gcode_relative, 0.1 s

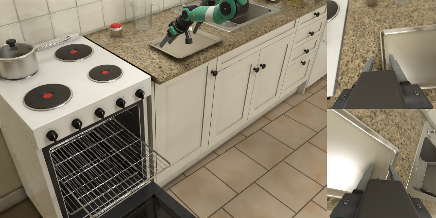R 438 -52 975, 51 -21 -83, 30 -86 40, 44. L 408 192 974, 63 1 -77, 2 -100 0, 44. Base. Camera -672 1149 1643, 61 -53 -59, -66 -75 0

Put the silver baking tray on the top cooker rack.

T1 G91 G1 X-8.5 Y-8.6 Z0.9 A2.8 B-1.0 C-2.2 S44.0
T2 G91 G1 X-1.6 Y-0.8 Z-1.2 A0.3 B-0.7 C0.0 S44.0
